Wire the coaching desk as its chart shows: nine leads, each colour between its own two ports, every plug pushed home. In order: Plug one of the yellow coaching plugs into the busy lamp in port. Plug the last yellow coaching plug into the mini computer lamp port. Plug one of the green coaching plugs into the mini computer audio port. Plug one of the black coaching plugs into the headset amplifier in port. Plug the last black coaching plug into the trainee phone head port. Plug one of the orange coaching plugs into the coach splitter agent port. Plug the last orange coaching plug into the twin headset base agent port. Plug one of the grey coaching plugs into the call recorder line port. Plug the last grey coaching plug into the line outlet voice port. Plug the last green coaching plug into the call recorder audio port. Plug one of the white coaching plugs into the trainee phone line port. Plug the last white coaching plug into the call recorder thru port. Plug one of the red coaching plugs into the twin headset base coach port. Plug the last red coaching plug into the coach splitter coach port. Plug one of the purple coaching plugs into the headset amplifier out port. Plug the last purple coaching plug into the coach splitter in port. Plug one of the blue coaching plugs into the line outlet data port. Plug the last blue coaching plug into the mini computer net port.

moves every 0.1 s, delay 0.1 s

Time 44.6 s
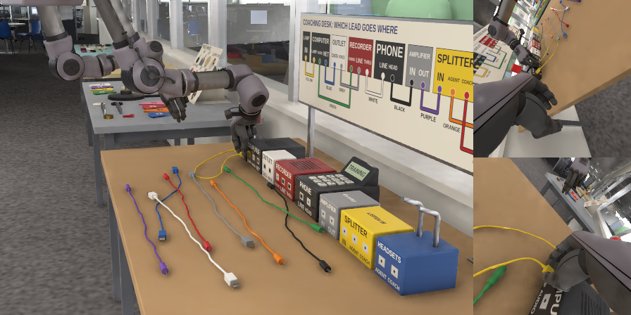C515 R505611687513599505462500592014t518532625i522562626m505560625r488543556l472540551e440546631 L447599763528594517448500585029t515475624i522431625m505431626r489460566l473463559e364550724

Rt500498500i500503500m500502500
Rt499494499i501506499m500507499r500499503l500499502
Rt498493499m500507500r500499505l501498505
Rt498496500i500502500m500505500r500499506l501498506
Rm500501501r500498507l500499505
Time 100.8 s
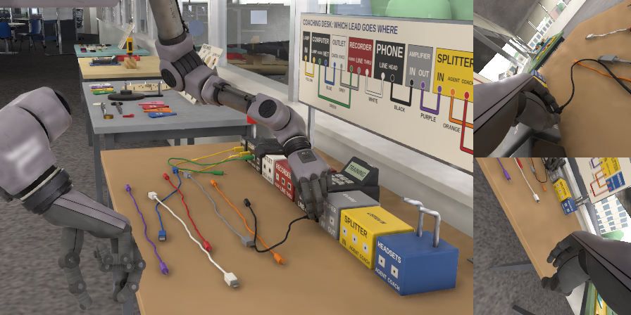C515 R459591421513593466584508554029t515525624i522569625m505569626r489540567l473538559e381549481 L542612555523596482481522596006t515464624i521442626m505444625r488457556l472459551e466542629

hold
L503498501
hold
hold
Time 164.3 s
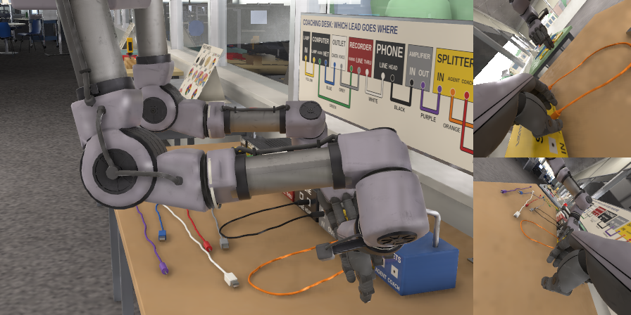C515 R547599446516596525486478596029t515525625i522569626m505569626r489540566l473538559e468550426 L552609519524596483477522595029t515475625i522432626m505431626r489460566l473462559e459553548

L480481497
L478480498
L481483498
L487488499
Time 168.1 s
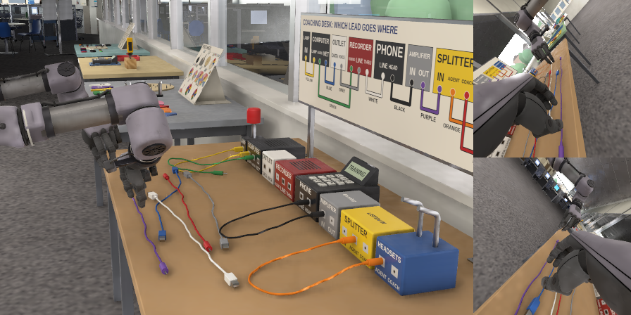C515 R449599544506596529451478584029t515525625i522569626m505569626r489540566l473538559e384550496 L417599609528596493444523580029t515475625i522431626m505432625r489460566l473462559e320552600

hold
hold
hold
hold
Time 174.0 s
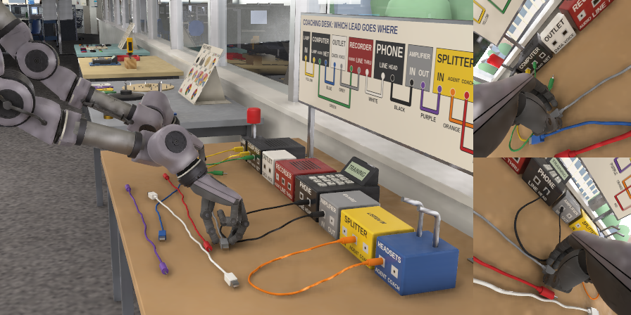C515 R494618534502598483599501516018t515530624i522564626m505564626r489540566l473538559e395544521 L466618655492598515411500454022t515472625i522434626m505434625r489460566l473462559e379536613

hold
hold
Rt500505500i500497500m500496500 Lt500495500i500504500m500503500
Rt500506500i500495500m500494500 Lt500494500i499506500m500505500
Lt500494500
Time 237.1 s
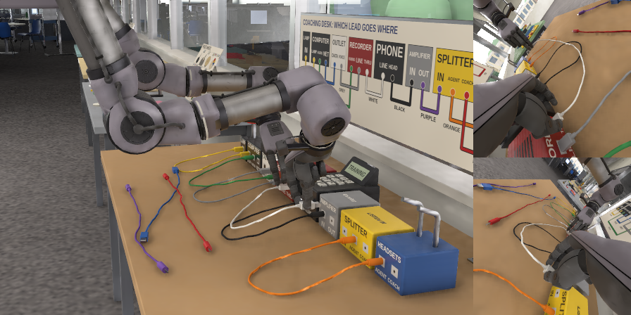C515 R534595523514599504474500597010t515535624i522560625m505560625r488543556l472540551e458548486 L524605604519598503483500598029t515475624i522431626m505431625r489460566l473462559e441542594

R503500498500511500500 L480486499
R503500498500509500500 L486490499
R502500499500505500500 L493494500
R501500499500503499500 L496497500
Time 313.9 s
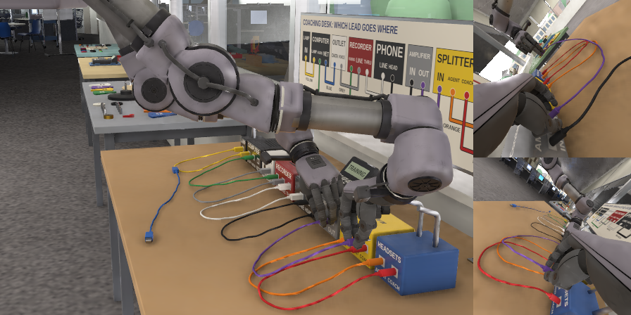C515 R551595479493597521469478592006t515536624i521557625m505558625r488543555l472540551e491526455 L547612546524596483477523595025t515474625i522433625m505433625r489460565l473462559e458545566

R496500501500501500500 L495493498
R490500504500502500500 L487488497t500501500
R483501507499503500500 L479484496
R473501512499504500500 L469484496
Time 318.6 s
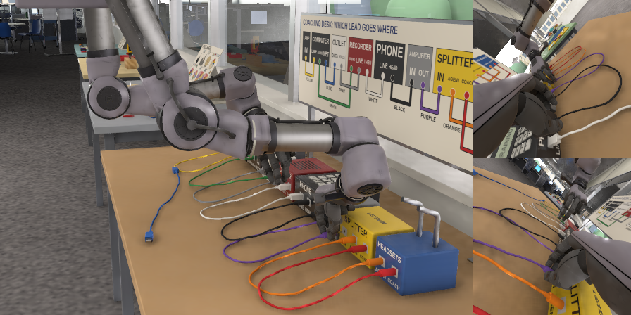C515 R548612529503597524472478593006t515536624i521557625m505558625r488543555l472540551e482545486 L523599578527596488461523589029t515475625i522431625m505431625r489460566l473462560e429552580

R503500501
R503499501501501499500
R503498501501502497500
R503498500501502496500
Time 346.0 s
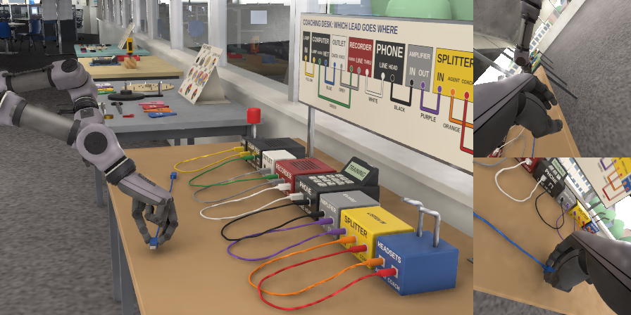C515 R460616528502598483600500510010t515534624i522560625m505559625r488543555l472540551e362535541 L407599615523596482484522596029t515475625i522431625m505431625r489460566l473462560e316552640

hold
L502500502501499501500
L504500505501497502500
L508500510502494504500
L510501515504492506500
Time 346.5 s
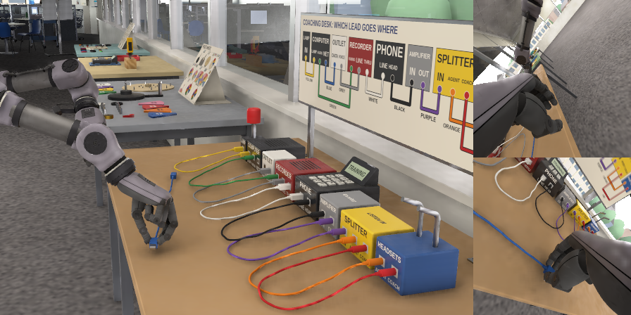C515 R460616528502598483600500509010t515534624i522560625m505559625r488543555l472540551e362535541 L408599616522596483482522596029t515475625i522431625m505431625r489460566l473462560e316552640

L513501518505489507500
L516501520505486508500
L517501520505485508500
L517501519505485507500
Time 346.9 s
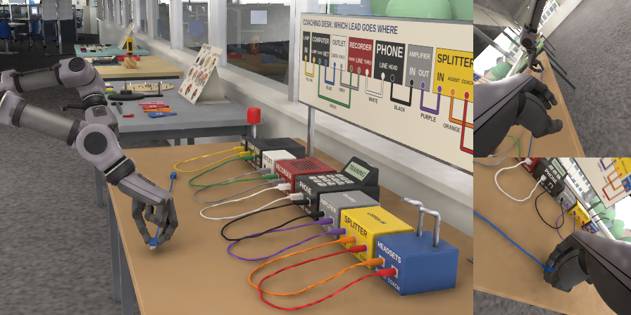C515 R460616528502598483600500509010t515534624i522560625m505559625r488543555l472540551e362535541 L413600624514599491464513593029t515475625i522431625m505431625r489460566l473462560e321552642

L517501518505484507500
L517501518505484507500
L516501517505484506500
L516501516505483505500
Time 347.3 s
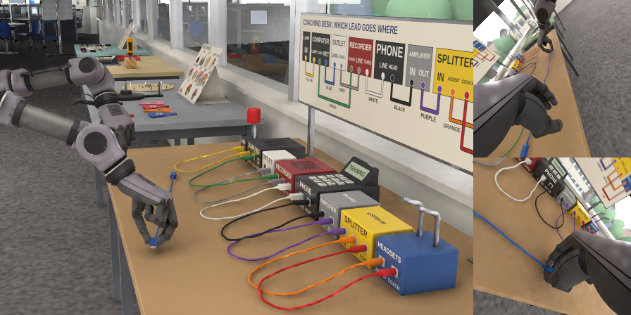C515 R460616528502598483600500509010t515534624i522560625m505559625r488543555l472540551e362535541 L420600632503600500443502582029t515475625i522431625m505431625r489460566l473462560e328551643

L516502516505483504500
L516502515505483504500
L516502515504483503500
L517501514504483502500
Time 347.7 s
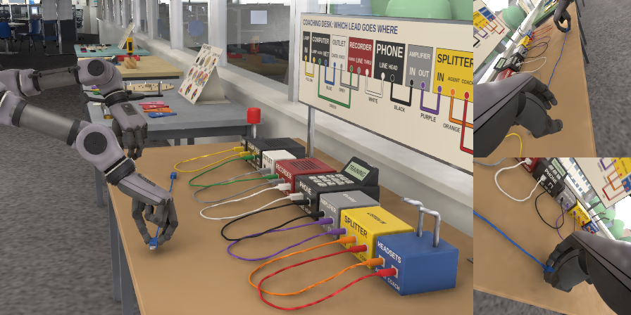C515 R460616528502598483600500509010t515534624i522560625m505559625r488543555l472540551e362535541 L426601640495600507425492565029t515475625i522431625m505431625r489460566l473462560e333550643

L516501513504482502500
L517501512505482501500
Rt503521492i499487496 L518502511505482500500
L518502511504483499500
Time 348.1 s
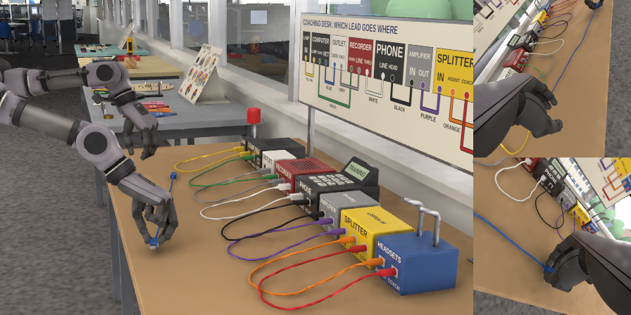C515 R460616528502598483600500509010t515534624i522560625m505559625r488543555l472540551e362535541 L433602645489599510411486543029t515475625i522431625m505431625r489460566l473462560e339548641

L519502510504483498500
L519502509504483497500
L521502509504483496500
L522503509505483495500
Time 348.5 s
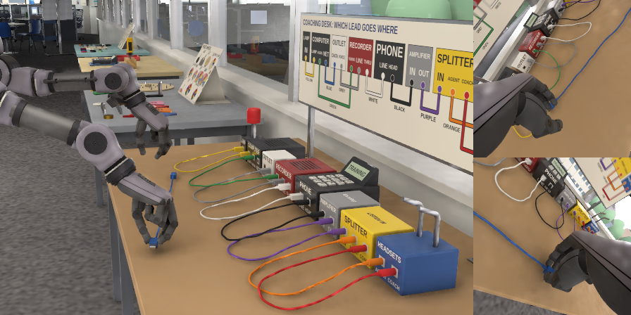C515 R460616528502598483600500509010t515534624i522560626m505559625r488543555l472540551e362535541 L441603650488598513403486517029t515475625i522431625m505431625r489460566l473462560e344546639

L522502508504485494500
L521502506503487493500
L518502506503490493500
L513502504502493494500
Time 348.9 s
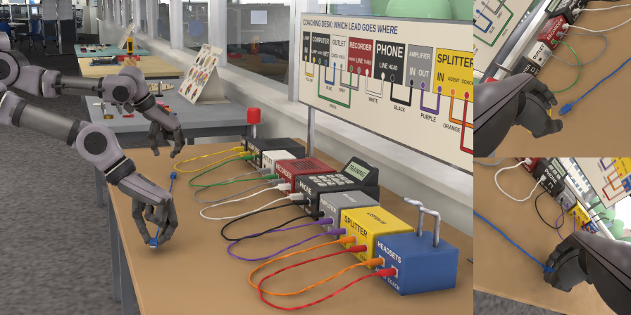C515 R460616528502598483600500509010t515534624i522560626m505559625r488543555l472540551e362535541 L451604654493599515400494494029t515475625i522431625m505431625r489460566l473462560e351543638

L509501503501496496500
L505501502501497498500
hold
hold
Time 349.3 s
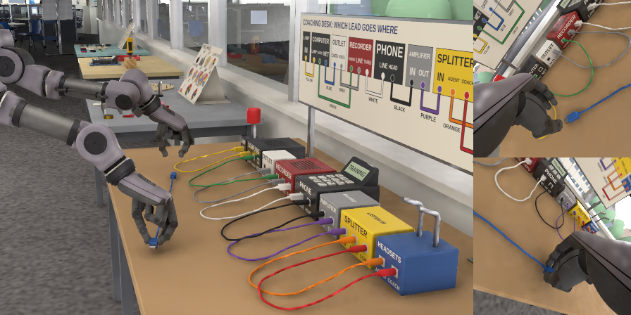C515 R460616528502598483600500509010t515534624i522560626m505559625r488543555l472540551e362535541 L456604655497598517401500486029t515475625i522431625m505431625r489460566l473462560e354541638

L500500499
hold
hold
hold
L500502499500502500500t500497500i500502500m500501500
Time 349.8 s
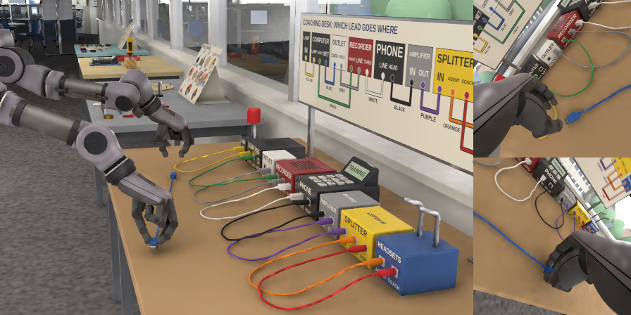C515 R460616528502598483600500509010t515534624i522560626m505559625r488543555l472540551e362535541 L456604655497598517401500486029t515475625i522431625m505431625r489460566l473462560e354541637

L500506498500504500500t500498500i500501500m500500501
L499513496500507500500t501492498i500504499m500503499r500500499l500500499
L499519494500509500500t500498500i500502500m500501500r500501500l500501500
L500521494500507500500t500498500i500501500r500500501l500501500
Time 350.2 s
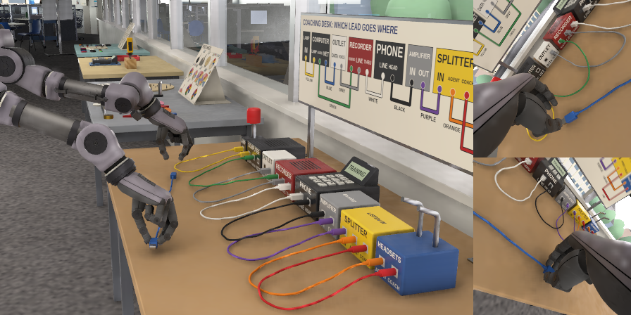C515 R460616528502598483600500509010t515534624i522560626m505559625r488543555l472540551e362535541 L455608654499598518400500493022t515470624i522434625m505433625r489460566l473462559e354541638

L500518496500504500500t500494498i500503499m500503499r500500499l500500499
L500516497t500501500i500501500m500501500r500499500l500499500
L499515498m500502500
L500512499i500499501m500500501r500500501l500500501
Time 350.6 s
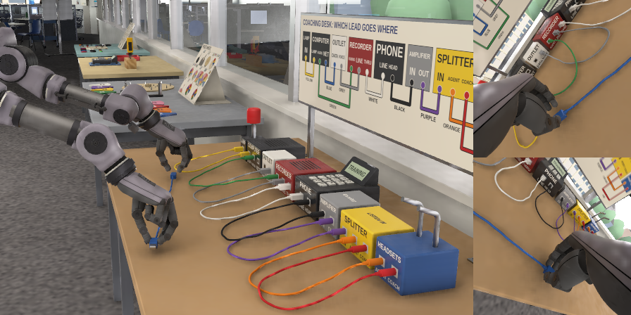C515 R460616528502598483600500509010t515534624i522560626m505559625r488543555l472540551e362535541 L455615652499598518400500499017t515467623i522436625m505435624r489460565l473463559e356540638

L501508500
hold
hold
Lt500499500i500502500m500502500
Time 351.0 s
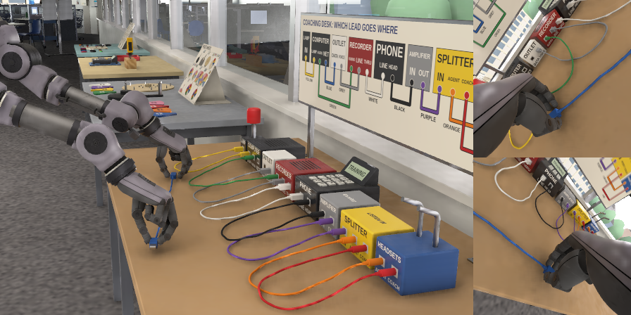C515 R460616528502598483600500509010t515534624i522560626m505559625r488543555l472540551e362535541 L456619652499598518400500499021t515471624i522435625m505434625r489460566l473463560e358539638

Lt500495500i499505500m500505500
Li499506500m500505500
Li499506500m500505500
L499501500t500501500i500502500m500505500
Lt500495499i500504499m500503499
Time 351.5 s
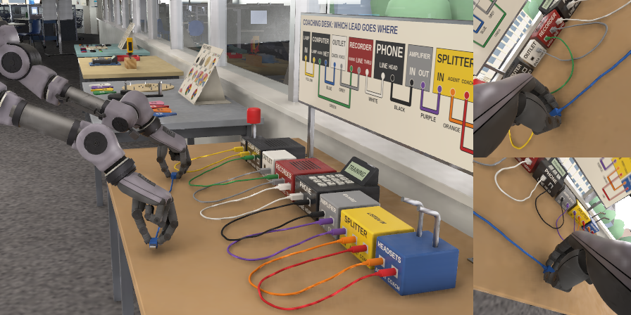C515 R460616528502598483600500509010t515534624i522560626m505559625r488543555l472540551e362535541 L456619652500598518400500499014t515468625i522440626m505439626r489460566l473463560e358539638

Lt502481494i499510496m500507496r500500497l500500498
Lt503469487i499515494m500512493
Lt504467485i499517493m500514493r500500497l500500497
Li499518493m500515493r500500497
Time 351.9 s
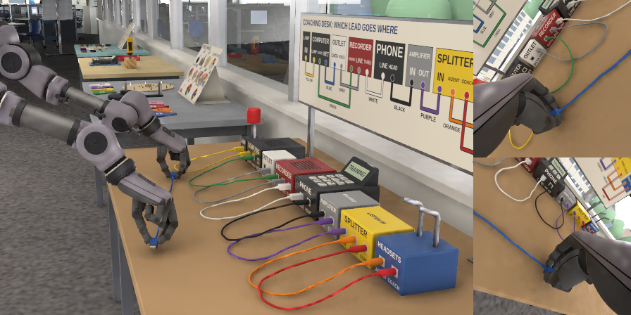C515 R460616528502598483600500509010t515534624i522560626m505559625r488543555l472540551e362535541 L456619652500598518400500499011t515467624i521441625m505441625r489460564l473463558e358539638

Lr500500497l500500498
Lm500515492r500500497l500500498
Lr500500497l500500498
Rt502521492i499487495 L500500500
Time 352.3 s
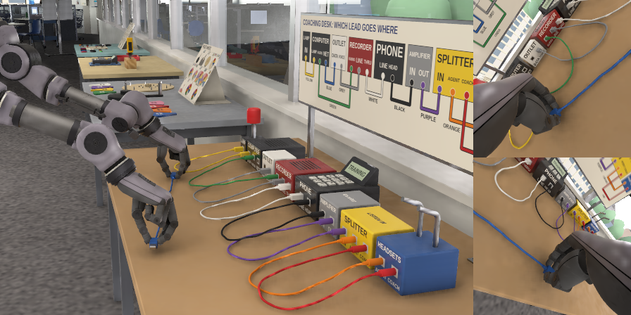C515 R460616528502598483600500509010t515534624i522560626m505559625r488543555l472540551e362535541 L456619652500598518400500499010t514466624i521441626m505441625r489460561l473463556e358539638

R500497500 L500496500r500499497l500499498
R500493501 L500490499
R499487503 L500480498
R498481504500498501500 L499472497500502500500r500499499l500499498
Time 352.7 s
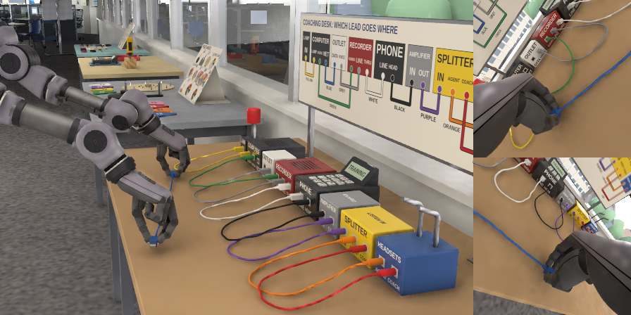C515 R460614528502598483600500509010t515534624i522560625m505559625r488543555l472540551e361536541 L455617652499598518400500499010t514466624i522441626m505441625r488459557l473462553e357540638

R495478505500492503500 L495472496499508502500
R493477506501486504500t502523491i499486494m500488494 L491477495498513503500
R492483505502483503500t503526490i499485494m500487494 L490484495499516503500
R492489504502482502500t503529487i499483493m500485492 L490489495499517502500t505469485r500499499l500499499
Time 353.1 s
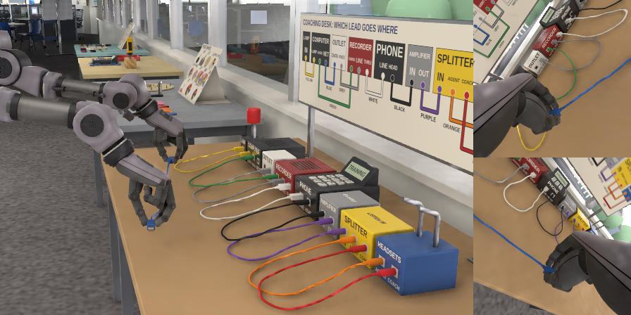C515 R458606530501599483598503520010t515534624i522559625m505559625r488543555l472540551e356539541 L453606650499599516400498509010t514466624i521441626m505441625r488458556l472461551e351543637

R491494503501482501500t504531486 L490493495499517501500
R492495503501481500500 L490496496499516500500
R492498503501482500500 L489498496499515500500
R492498502501482499500t504528488i499485494m500486493 L490497495499516499500
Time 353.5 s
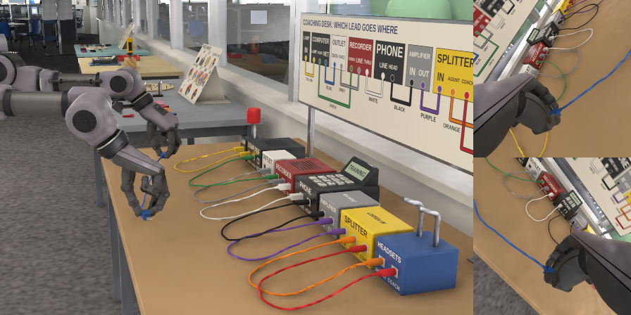C515 R454602532504599485589503545010t514534624i522559625m505559625r488543555l472540551e354541538 L449603648502599516406497533010t515465624i522441626m505441625r488457555l472460551e347545640

R492499502501482499500t504526489m500487493 L490498496499516499500
R492499503501481498500t504523491i499487495m500489494 L490499495499516499500
R492499504501482498500t504526489i499485494m500487493 L490498494500516499500
R491499504500483499500t504529487i499484493m500486493 L490498493500516499500
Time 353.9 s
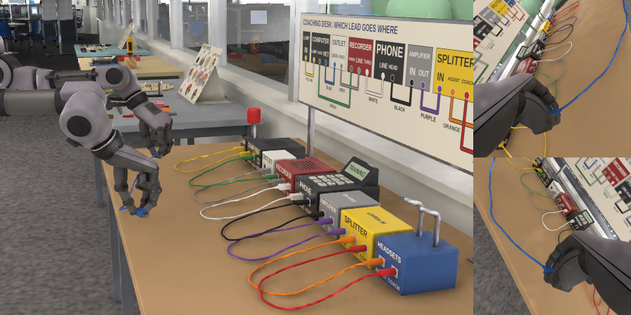C515 R451601534510599488573501568010t514534624i522559625m505559625r488543555l472540551e352542534 L445602646507599514416499554010t515465624i522441626m505441625r488457555l472460551e343547643

R492498506500482500500t504531486i499483493m500485493 L490497493500516499500
R492497507500482500500t504528488i499485494m500487494 L491496493500516499500
R492496507500482500500t504525490i499486495m500488494 L491496491500515500500
R491496508500482500500t504523491i499487495m500489494 L490496490500516500500
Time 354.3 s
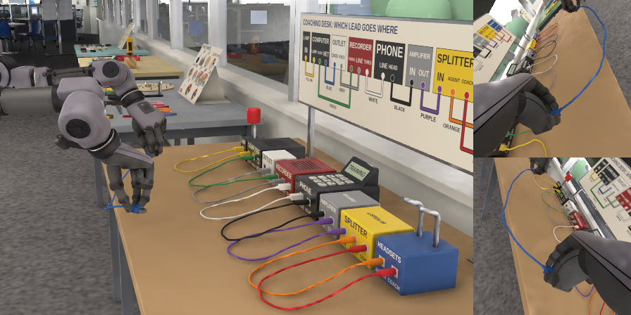C515 R448600536514599491553501585010t514534624i522559625m505559625r488543555l472540551e352542532 L441600643512598512432500573010t515465624i522441626m505441625r488457555l472460551e341548645

R492496510500482500500t504525490m500488494 L490496489500517500500t505469486i498519492
R492496511500482500500t503523491m500489495 L491496489499516500500
R492495512500482500500 L491495488499516501500
R491495512500482501500t503522492i499487495m500490495 L490495487499516501500
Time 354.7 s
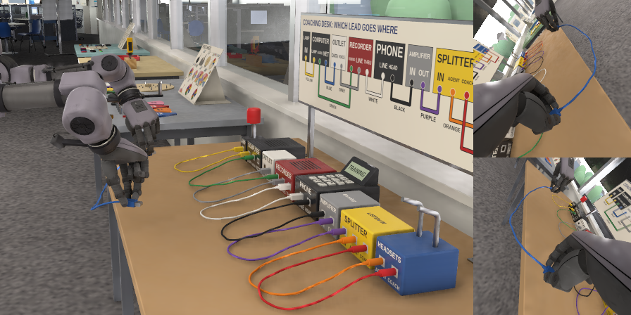C515 R444599540517598494528501596010t515534624i522559625m505559624r488543555l472540551e354541532 L437598638515598509451500587010t515466624i522441626m505441625r488457555l472460551e341548645

R492494513500482501500 L491495486499516501500
R492494514501482501500t503523491m500489495 L491495485500516501500
R492495514501484502500t503524491 L492495486500515501500
R493496512500486502500t503522492m500490496 L492496487500513501500
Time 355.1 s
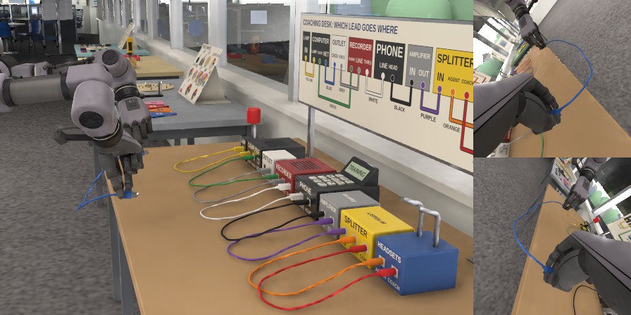C515 R440596546517598499501501600010t515534624i522559625m505559625r488543555l472540551e357539534 L433596632516599505473500596010t515466624i522441626m505441625r488457555l472460551e342547644

R495497510500489502500 L494497490500510502500
R496498507501492501500m500490495 L496498492499507501500
R498499505501495501500 L497499495499505501500
R498499503500497501500 L498500497500503501500
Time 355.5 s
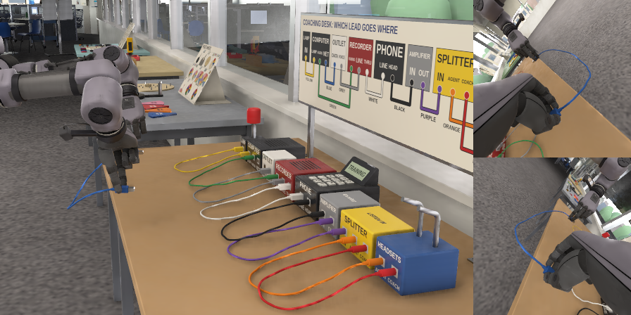C515 R438595550515599503484500599010t515534624i522559625m505559625r488543555l472540551e359537536 L430595627515599502489500599010t515466624i522441626m505441625r488457555l472460551e344546641

hold
L500499499
hold
R500500501
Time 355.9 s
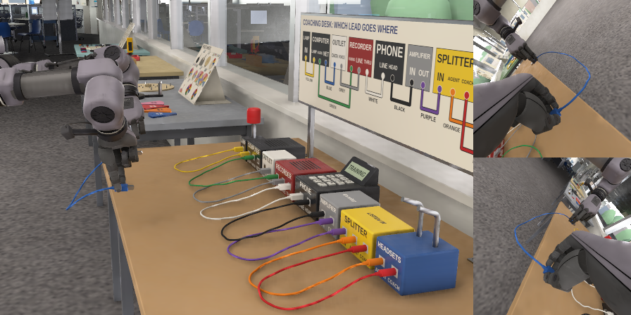C515 R437595551514599503481500598010t515533624i522559625m505559625r488543555l472540551e360537537 L429595626515599501492500600010t515466624i522441626m505441625r488457555l472460551e345546641

hold
B506501502
B516502505
B528503508
